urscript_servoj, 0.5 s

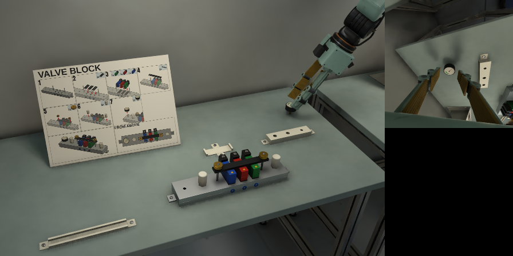R joints 94 33 121 62 31 -127, 133 -703 73, 44 -19 -88, 39 92 0, 62. Torso joints 24. Camera 928 338 823, -28 -76 -58, -94 34 1
servoj([1.6440, 0.5794, 2.1059, 1.0785, 0.5444, -2.2123])
rq_move(166)
set_torso([0.024])

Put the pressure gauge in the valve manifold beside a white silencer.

servoj([1.6435, 0.6098, 2.1154, 1.1416, 0.5244, -2.2832])
